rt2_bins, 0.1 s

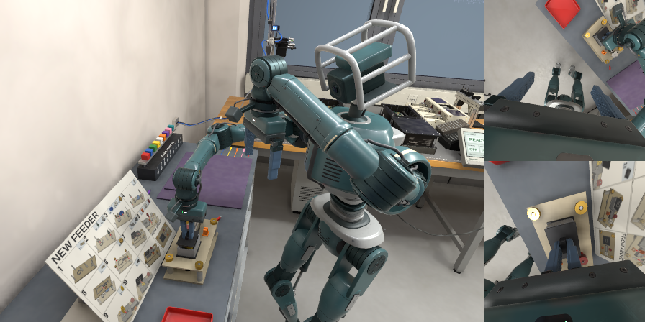R 536 -82 135, 1 0 -100, 84 -54 0, 11. L 403 105 476, 0 0 -100, 0 -100 0, 110. Base. Camera 721 656 824, -39 -79 -48, -91 41 5

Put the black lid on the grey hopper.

0 128 128 128 128 128 128 254 128 128 128 128 128 128 0 128 128 128
